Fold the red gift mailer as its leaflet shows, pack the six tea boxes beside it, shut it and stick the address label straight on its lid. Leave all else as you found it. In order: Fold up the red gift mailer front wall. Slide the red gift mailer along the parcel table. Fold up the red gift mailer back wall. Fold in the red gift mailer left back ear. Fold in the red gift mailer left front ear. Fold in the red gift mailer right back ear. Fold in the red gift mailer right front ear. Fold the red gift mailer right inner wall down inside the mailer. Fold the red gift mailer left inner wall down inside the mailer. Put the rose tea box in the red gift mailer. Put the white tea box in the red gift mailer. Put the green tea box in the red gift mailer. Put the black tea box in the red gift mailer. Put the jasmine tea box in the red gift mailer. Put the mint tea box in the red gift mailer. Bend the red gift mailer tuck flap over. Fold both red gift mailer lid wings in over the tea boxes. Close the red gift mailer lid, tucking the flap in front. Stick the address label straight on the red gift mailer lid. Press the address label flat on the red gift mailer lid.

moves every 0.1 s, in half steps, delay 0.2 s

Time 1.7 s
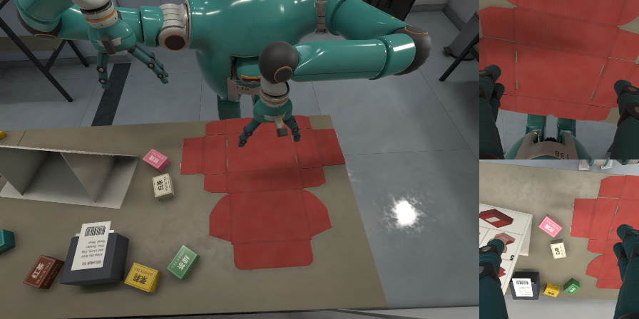C559 R430599368500600500599500517126t500425646i512574647m488574647e372576400 L515629342500600500401500483126t500575645i512426647m488426647e586582364

hold
R496502501
R491502504498500499500e494502515
R486500507496502499500e491500525
R485500508496502501500
R486500507496502501500e492504521
R486500505496502501500
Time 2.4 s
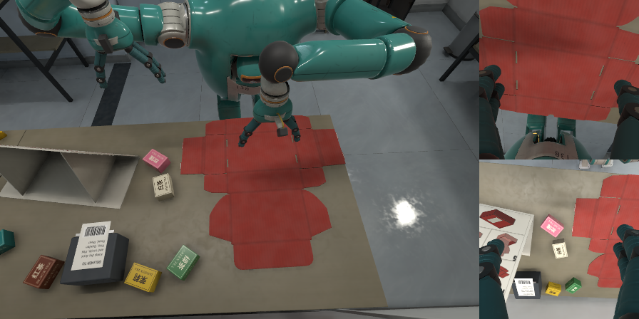C559 R427599369500600498599500516126t500425646i512574647m488574647e371577403 L515629342500600500401500483126t500575645i512426647m488426647e586582364

R486502507e492506521
R485500508496502499500
R483500508496502499500e492506521
R484498506496502501500
R484502506496502501500e494504523
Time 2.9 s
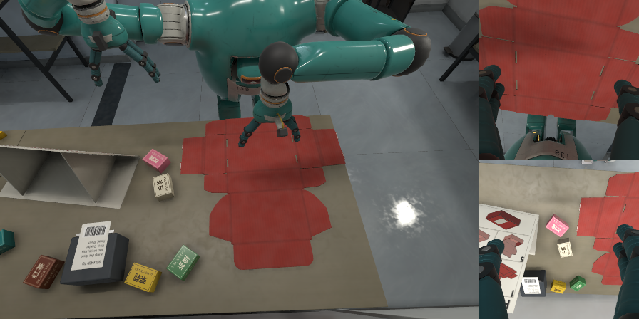C559 R423599371500600494599501514126t500425646i512574647m488574647e369579408 L515629342500600500401500483126t500575645i512426647m488426647e586583364

R465504515492504500500e485516554
R438504529484506500500e478532589
R424504537480508499500e481542609
R421506539480508499500e490540620
R422506537482510499500e505532628
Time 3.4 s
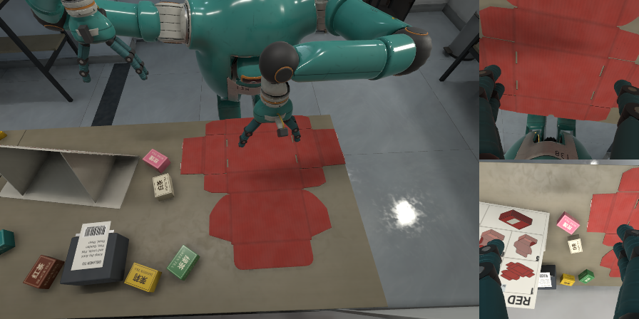C559 R413600376500599484599502510126t500425646i512574647m488574647e366583421 L515628342500600500401500483126t500575645i512426647m488426647e586582364

R422504535481510501500e518524631
R422504537481508501500e532524629
R421502539479508501500e537528618
R419504538479510501500e539534600
R422506537479510501500e542538584
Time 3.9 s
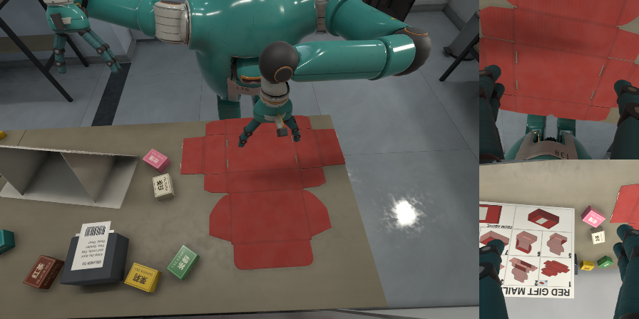C559 R391601385499594467600502501126t500425646i512574647m488574647e368592456 L515629342500600500401500483126t500575645i512426647m488426647e586582364

R422508537481508501500e543536572
R422506537482508499500
R422506537480510499500
R425506534479510501500e528544528
R450502524487506501500
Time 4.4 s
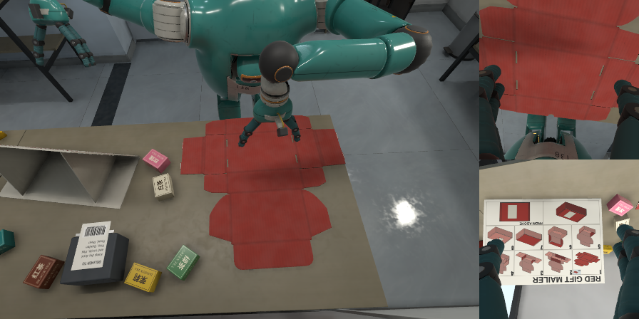C559 R369603395496586449600500493126t500425646i512574647m488574647e379602478 L515629342500600500401500483126t500575645i512426647m488426647e586582364

R481500509
R498500499
hold
hold
hold
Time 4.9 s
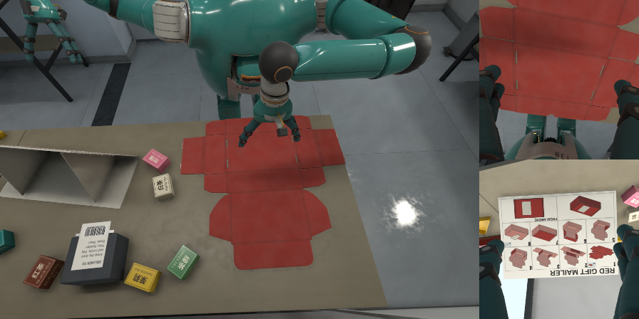C559 R360603399494582443599500489126t500425646i512574647m488574647e383608481 L515629342500600500401500483126t500575645i512426647m488426647e586582364

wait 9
R527510483504488499500t500505500i500495500m500495500 L512506485499498504500t500499500i500501500m500501500
R556522463509476496500t500509500i500491500m500491500 L522510471498494508500t500493503i500505502m500505502
R566524456514470495500t500506502i500498501m500498501 L528512464497492510500t500497500i500503500m500503500
R563524457514470495500t500509503i500494502m500494502 L528514464495494509500t500496500i500504500m500504500
R565524460512470495500t500504499i500494499m500494499 L526514464495494509500i500503499m500503499
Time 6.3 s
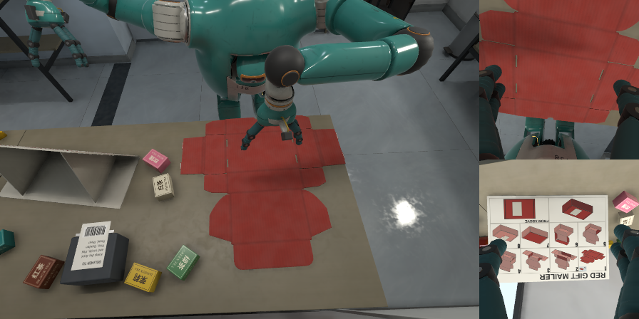C559 R366606395500584446600499498122t500430646i512569647m488569647e381608479 L517630339497600499402497481126t500573646i512427647m488427647e588583365

R565524460512470495500t500507498i500491499m500491499 L526512464495494509500t500494499i500507499m500507499
R567526460512470495500t500506497i500493498m500493498 L526514464497494510500t500495500i500501500m500501500
R567526460512470495500t500507499i500490499m500490499 L526514466497494510500t500491502i500507502m500507502
R565526460512470495500t500506500i500489500m500489500 L528514466495494509500t500497500i500505500m500505500
R565526458513470497500t500507500i500488500m500488500 L526514466495494509500t500492499i500508499m500508499
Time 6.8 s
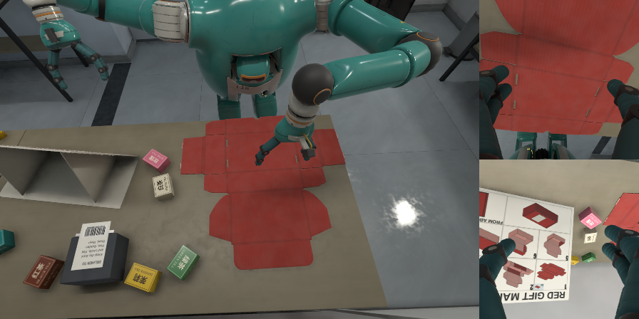C559 R385612384517590459596494526102t500440646i512559647m488559647e374603469 L525633329488599496404488476113t500566646i512435647m488435647e596588367

R567524460513470497500t500507500i500488500m500488500 L526514466495492509500i500508499m500508499
R567524460512470495500t500507500i500488500m500488500 L528514464495492509500t500499500i500500499m500500499
R565526460512470495500t500507500i500488500m500488500 L528514466497494510500t500492501i500507501m500507501
R565526458512472495500t500508500i500488500m500488500 L528514466497494510500t500498500i500505500m500505500
R567524458512472495500t500509500i500489500m500489500 L526514464495494509500t500491499i500505500m500505500
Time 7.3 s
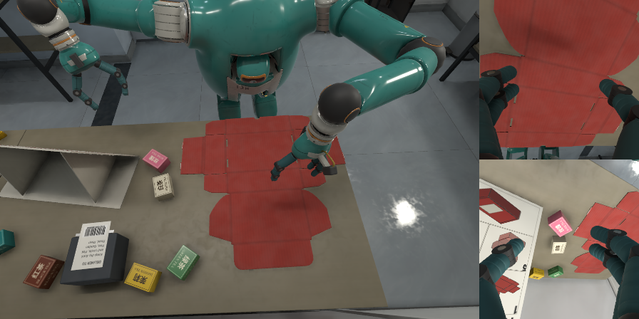C559 R403620373530593477585485551075t500450645i512542647m488542647e366597452 L532637319480598491407478470096t500557646i512444647m488444647e602592369

R567524460510470494500t500509500i500495500m500495500 L524512463495494509500t500493499i500506500m500506500
R568526471502472494500t500512500i500495500m500495500 L526512466495492509500t500492500i500504500m500504500
R571526482492474492500t500512500i500495500m500495500 L528514466495492509500t500494498i500508498m500508498
R572526488488474491500t500512500i500495500m500495500 L528514466497494510500t500494495
R572528488486474490500t500511500i500495500m500495500 L526512466497494510500t500494493i500507494m500507494
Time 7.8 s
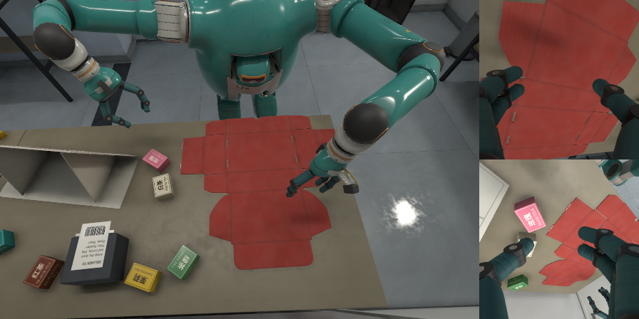C559 R422627363538592495567476571049t500463646i512529647m488529647e364589430 L539641309472595487411469465079t500548646i512451647m488451647e605596371

R572528488486474492500t500505500i500495500m500495500 L526514466495494509500t500495492i500506493m500506493
R572528488488474492500t500505500i500495500m500495500 L526516466495494509500t500495493i500505493m500505493
R572528488488474491500t500505500i500495500m500495500 L526514466495492509500i500504493m500504493
R569526490488474491500t500506498i500496499m500496499 L526514466495492509500t500496494i500504493m500504493
R571526490488474491500t500513495i500490497m500490497 L528512466496494507500t500494494i500504493m500504493
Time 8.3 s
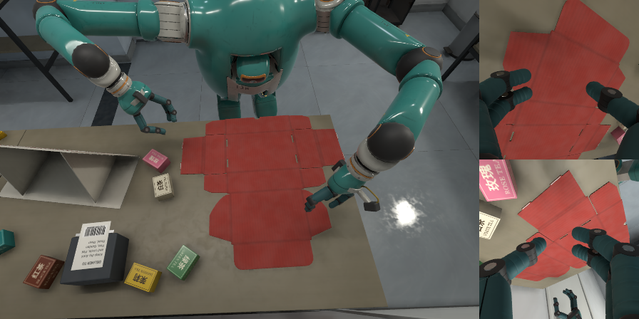C559 R442634360546589495545481587028t500477646i512522647m488522647e365586418 L546645300465592482417460462059t500538637i512462639m488462639e607600372

R573526489488476491500t500504500i500495500m500495500 L526512466498494508500t500493496i500505496m500505496
R572526488488476491500 L526514466497494510500t500494498i500505498m500505498
R572526488488474491500t500499503i500498502m500498502 L523514467495494509500i500505500m500505500
R574528487486474490500t500502501i500496500m500496500e544474429 L516508479497496505500t500502500i500504500m500504500
R574528487486474490500t500504500i500495500m500495500 Lt500500501
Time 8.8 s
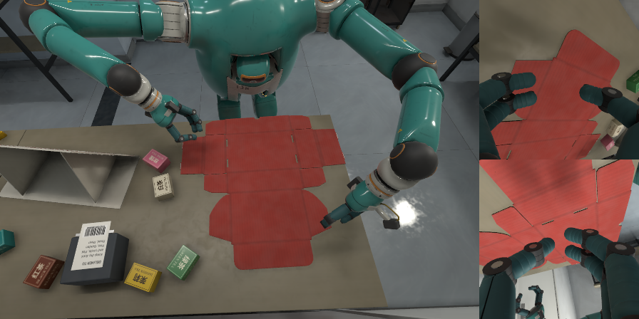C559 R462642357554584498521488597012t500485644i512514646m488514646e372577401 L553648290458588477423452458043t500529629i512469631m488469631e606604372

R572526488488474491500t500505500i500495500m500495500e553484427 L500500500
R568522487488476491500t500505500i500495500m500495500 Lt500498500
R543518493493486494500t500504500i500495500m500495500 L500502500
R513508497t500505500i500495500m500495500
Rt500505498i500496498m500496498
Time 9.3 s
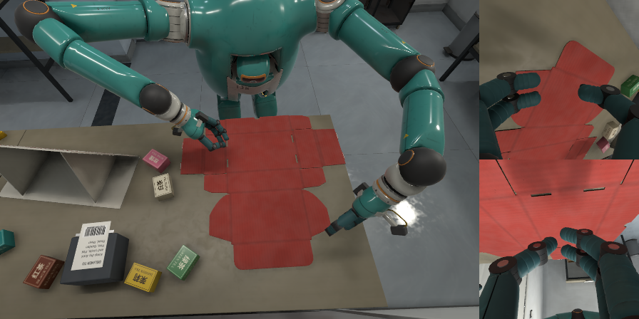C559 R483649354561579503496499600002t500490645i512509647m488509647e386571381 L555648287457587475425450457038t500528630i512473631m488473631e605604372

Rt500513493i500490495m500490495
Rt500520488i500484491m500484491
Rt500521487i500483491m500483491
Rt500519489i500484492m500484492
R498500499
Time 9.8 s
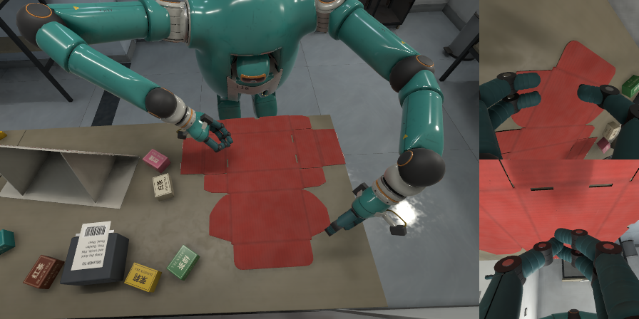C559 R484650354561579503494500600000t500496644i512503645m488503645e387571380 L555649287457587475425450457038t500528629i512473631m488473631e605605372

R495500497499502502500
R489500493
R486498492498502501500
R482498491497504503500
R480498490497506505500e494490513
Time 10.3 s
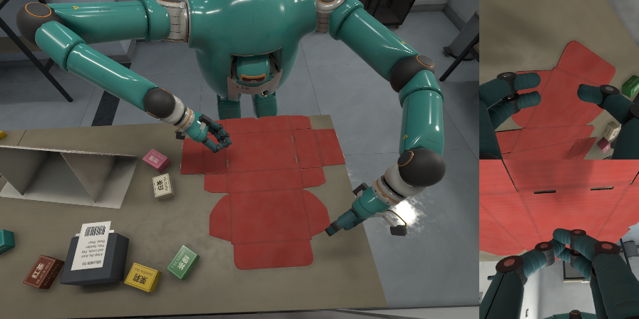C559 R483650352561579503495501600000t500498643i512501645m488501645e387571380 L555649287457587475425450457038t500528629i512473631m488473631e605605372

R476498487499506504500
R475496485499508504500e491492516
R471496484497508503500
R469494483497508503500e486496521
R467496485497510503500
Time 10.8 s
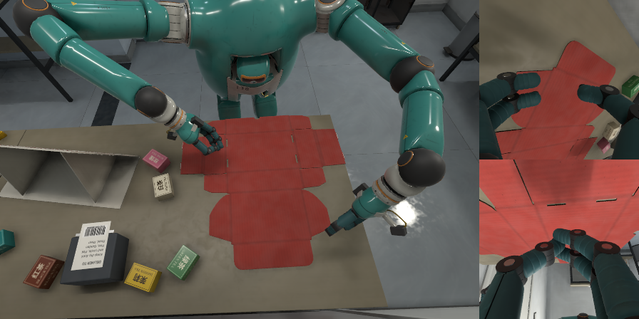C559 R476649349558581497501503600000t500498643i512501645m488501645e384570384 L555649287457587475425450457038t500528629i512473631m488473631e606605372

R467496485497510503500e485498523
R467498485499510504500
R469496485498510501500e484506522
R470498488500510500500
R474498489501510498500
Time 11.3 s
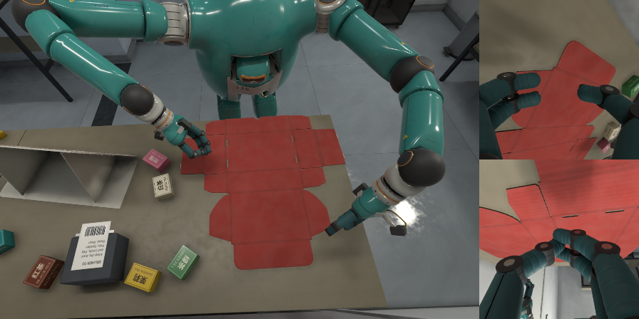C559 R467648344555583490510505599000t500498643i512501645m488501645e380570390 L555649287457587475425450457038t500528629i512473631m488473631e606605372

R476502489501510498500
R482500491501510498500
R485502494503508497500
R491504495503506495500e486528507
R499508498503504495500e485536502
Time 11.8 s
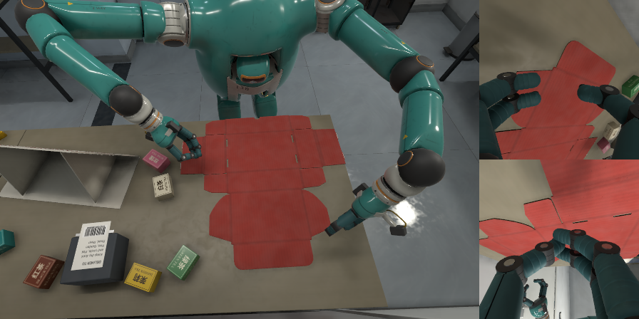C559 R461648342556582485519504598000t500498643i512501645m488501645e375575396 L555649287457587475425450457038t500528629i512473631m488473631e606605372

R506506500504502493500e486540496
R512508501506500493500e490540491
R519514505508498494500e495542486
R524514504508498494500e498538483 Le502502501
R526508505506496493500e501528482
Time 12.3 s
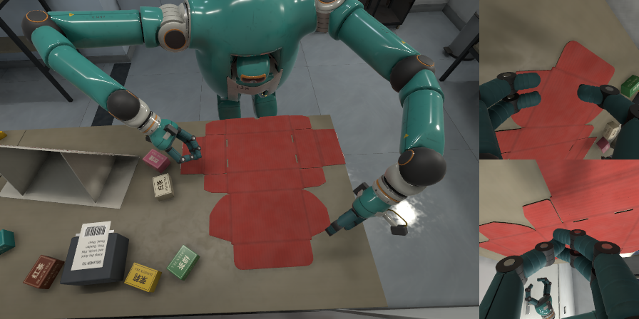C559 R462650342560579488522499598000t500498643i512501645m488501645e372583396 L555649287457587475425450457038t500528629i512473631m488473631e606605372

R527508507505494495500e504528478
R530514510507492498500e507530473
R533506509505492497500e510522472 Le499494502
R534506511505490497500e510520470
R532508511504490499500e515516469
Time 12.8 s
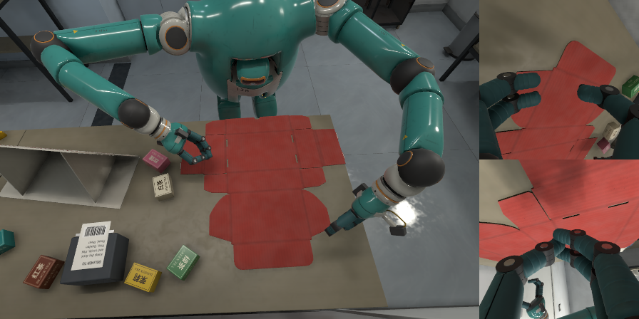C559 R469653344564577496516492598000t500498643i512501645m488501645e373592390 L555650287457587475425450457038t500528629i512473631m488473631e606606371

R531514515506490502500e515516467 Le498506499
R530504512504488501500e517508469
R529508516504488501500e517510469
R526498511501490502500e516500473
R523506515503490503500e517504474
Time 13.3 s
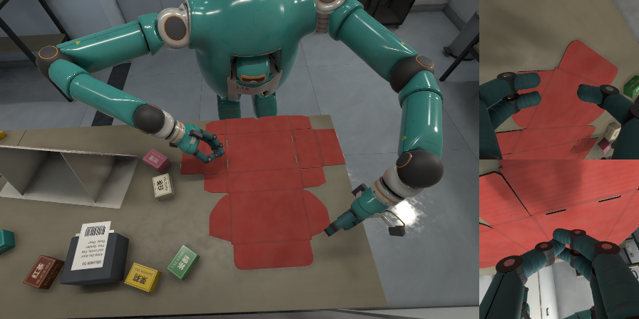C559 R478654347564577506506488599000t500498643i512501645m488501645e376597382 L555649287457587475425450457038t500528629i512473631m488473631e606605372

R520502510501492504500
R516508510501492504500e515500477
R514504508501492502500
R512500508499494502500e512494485
R509498505499496502500
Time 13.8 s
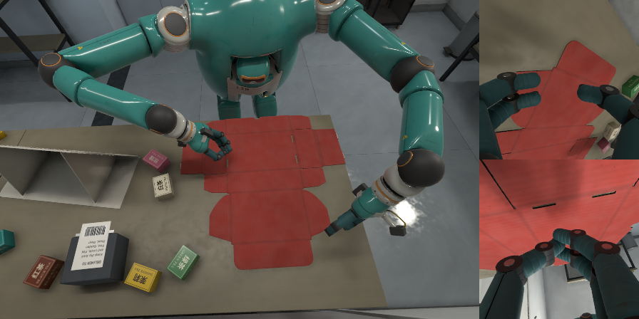C559 R484656351560579512498486599000t500498643i512501645m488501645e381597375 L555650287457587476425450457038t500528629i512473631m488473631e606605372

R507502506501496502500
hold
R502500501499498502500e503494497
hold
hold
